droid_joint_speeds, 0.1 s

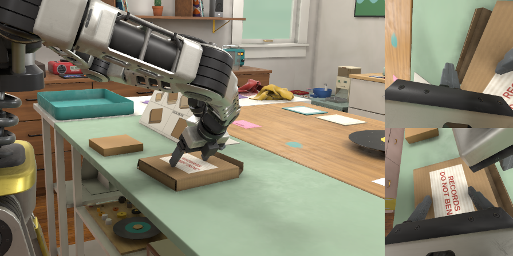R joints 70 3 -104 60 -60 42 114, 438 140 46, -15 65 -75, 97 22 0, 90. L joints 51 36 -68 87 34 -71 -25, 558 214 54, 47 12 -88, -85 -20 -48, 0. Torso joints 468. Base. Camera 37 -927 402, 35 91 -23, 94 -35 2

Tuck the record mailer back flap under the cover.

[0.00, 0.00, 0.00, 0.00, 0.00, 0.00, 0.00, 0.19, -0.06, -0.01, -0.02, -0.02, -0.12, 0.10, 0.06, 1.00, -0.001, 0.000, 0.000, 0.00]
